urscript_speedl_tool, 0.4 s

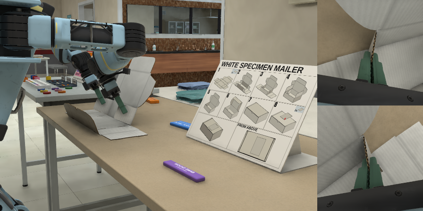R -136 269 1416, 47 87 -14, 8 -20 -98, 2. L -251 267 1621, 46 87 -16, 5 -21 -98, 2. Base. Camera 331, 0 17 98, 100 0 0

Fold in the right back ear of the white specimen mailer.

speedl(in_tool([0.001, 0.030, 0.004, 0.49, 0.00, -0.41]), a=5) # right
rq_move(254) # right
speedl(in_tool([0.000, 0.001, 0.000, 0.03, -0.02, -0.02]), a=5) # left
rq_move(255) # left
set_base([0.000, 0.000, 0.000])
